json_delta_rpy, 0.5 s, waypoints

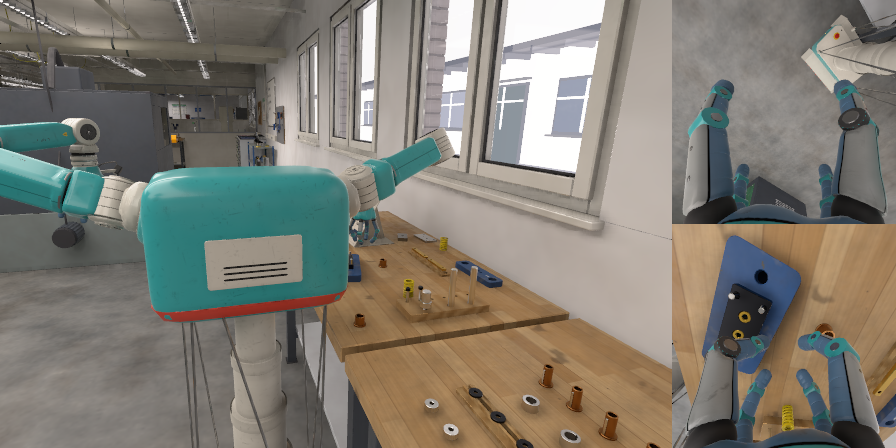R 379 -418 114, -2 -1 -100, -57 -82 2, 46, tips 0 -30 123, 29 0 123, 0 30 124, -30 0 123. L 290 401 278, 0 0 -100, 0 -100 0, 126, tips 0 73 123, 73 0 123, 0 -73 123, -73 0 123. Base. Camera -878 50 529, 93 -27 -26, -27 -96 1

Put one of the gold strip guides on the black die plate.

{"right": {"position": {"x": 38.4, "y": -190.4, "z": -31.3}, "rotation": {"roll": 0.1, "pitch": -0.2, "yaw": -8.3}, "thumb": {"thumb_x": 0.0, "thumb_y": -0.2, "thumb_z": 0.0}, "index": {"index_x": 0.4, "index_y": 0.0, "index_z": 0.0}, "middle": {"middle_x": 0.0, "middle_y": 0.4, "middle_z": 0.0}, "ring": {"ring_x": -0.4, "ring_y": 0.0, "ring_z": 0.0}}, "left": {"position": {"x": 0.0, "y": -0.1, "z": 0.1}}, "base": {"forward": 0.2, "left": 0.0, "turn_left": 0.0}}
